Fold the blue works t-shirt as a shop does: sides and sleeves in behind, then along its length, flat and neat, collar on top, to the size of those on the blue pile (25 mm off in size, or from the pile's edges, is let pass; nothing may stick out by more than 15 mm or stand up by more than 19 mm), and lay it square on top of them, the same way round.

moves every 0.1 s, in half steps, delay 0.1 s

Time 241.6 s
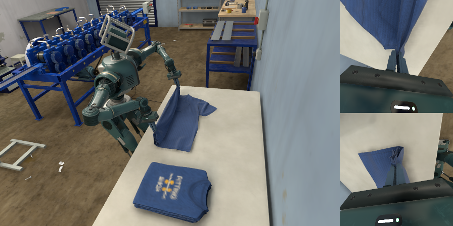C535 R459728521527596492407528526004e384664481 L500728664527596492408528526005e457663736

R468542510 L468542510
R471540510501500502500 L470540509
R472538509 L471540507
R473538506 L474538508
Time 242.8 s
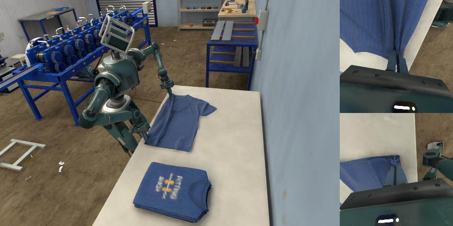C535 R443751525525597493407526526004e379668482 L484751668525596492407526526005e452668739

R500500500
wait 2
R498494501501500502500 L498492501501500502500
R496486501502500503500 L497484502502500503500
R494480502502500506500 L495480503503500505500
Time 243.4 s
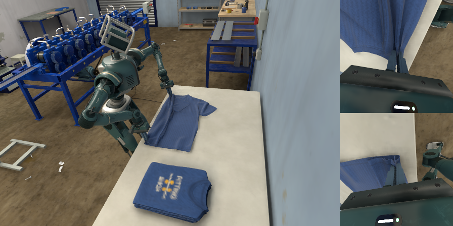C535 R443750525524597493407525526004e379668482 L484750668524597492407526526005e452667739

R492478503502500506500 L494480502502500506500
R489480502501500509500 L492480503503500508500
R488480503502500511500 L488480503504500509500
R486484505502500511500 L485484503502500511500
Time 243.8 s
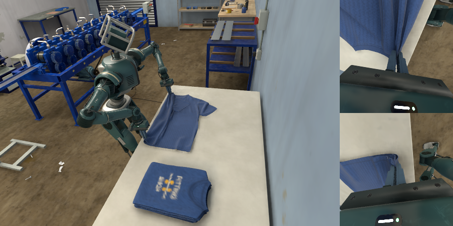C535 R441746526520598494406520526004e377667482 L482746669520598494406521527005e451666740

R483488504502500511500 L483488504502500511500
R480492506505500514500 L480492506503500512500
R476494507506500515500 L477496509506500515500
R471496507505500514500 L474498508506500515500
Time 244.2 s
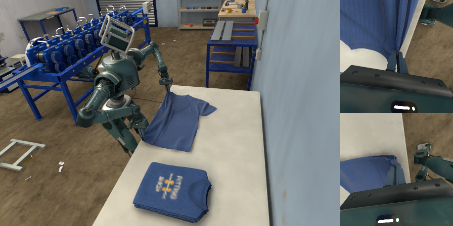C535 R437743527511599497404511527004e377666482 L479743670512599496405512528005e450666740

R471498507503500512500 L474498508503500512500
R477502509502500511500 L476500507501500509500
R482506505 L480506506502500506500
R486512505 L486514505
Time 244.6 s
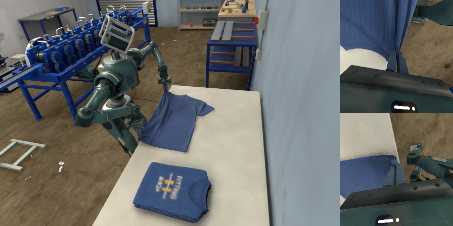C535 R432742528502600500404502527004e376666482 L473742671502600499404503528005e449665740

R488518503501500502500 L488518503501500502500
R489522502 L489522502
R494524502 L492522503
R496522501 L494522502
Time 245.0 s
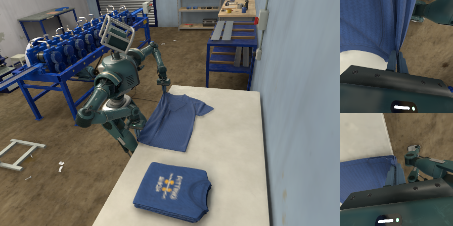C535 R429746529500600500404500527004e375666482 L470746672501600500404501528005e450666740

R496520501 L497520499
L498512501
hold
R500500500
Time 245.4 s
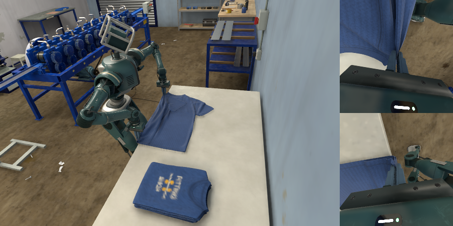C535 R428750529501600500404500527004e376667482 L470750672501600500404501528005e451667740

hold
hold
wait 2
R496504501500500500512 L496504501500500500510
R489506502500500500525 L491506501500500500523
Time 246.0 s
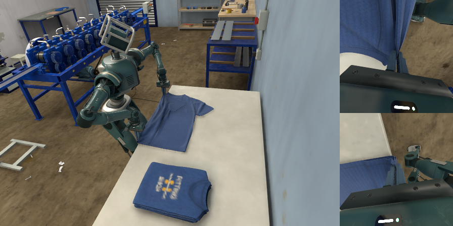C535 R428750529501600500404501527004e376667482 L469750673501600499404501528005e451667740

R488504503 L488504503
R488502503500500500519 L486502505500500500518
R488502503 L488502503
R491500504 L492500503
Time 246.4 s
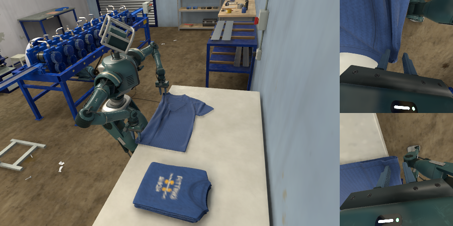C535 R426751530501600500404501527035e375667482 L467751673501600499404501528035e449667740

hold
L498498501
R500494500501500504500 L501492502501500504500
R502486499502500506500 L503484501502500511500
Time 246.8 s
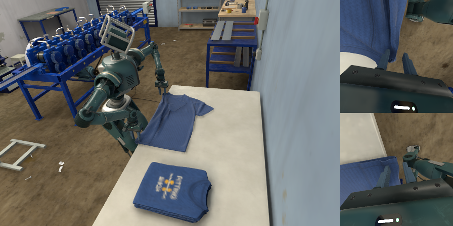C535 R425751530500600500404500527035e374667482 L466751674500600499404500528035e448667741

R503482498503500508500 L506478501503500512500
R502482496501500509500 L507474500504500509500
R502480496501500509500 L506472498504500509500
R503478498504500509500 L508468497503500512500
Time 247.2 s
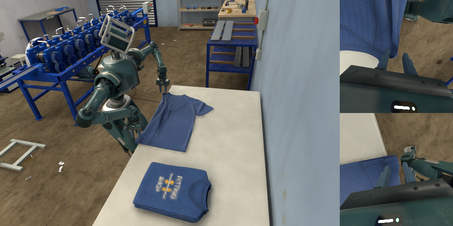C535 R425747530494600501404494527035e375666482 L467746674492600502404492528035e450666740

R506474498504500509500 L511464498503500512500
R506472498501500509500 L512460497503500512500
R508470497501500509500 L515460494502500511500
R509468496502500511503 L520462494503500508503
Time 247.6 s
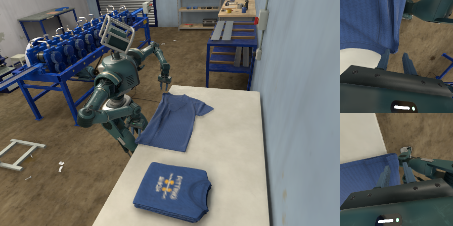C535 R426741529487599503405487527035e377666482 L469737673483598504405483527035e452665739

R513466494504500509500 L524468493
R514468493503500508500 L528476488500500500500
R517472493 L535480481
R520476494499500503500 L541480475498500497500
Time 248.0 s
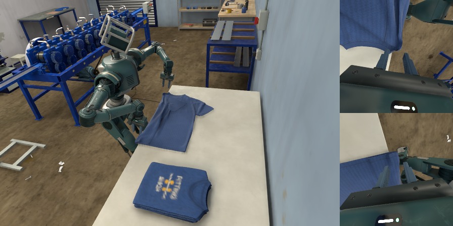C535 R429734528481598505406480526038e379665481 L475731671481598505406480527038e457665737

R525478490500500500500 L547482470498500494500
R529478490 L551482465498500494503
R537480487499500496500e513500498 L555484460498500494500e545490467
R540482485498500494503e522492497 L557486456497500492500e547490463
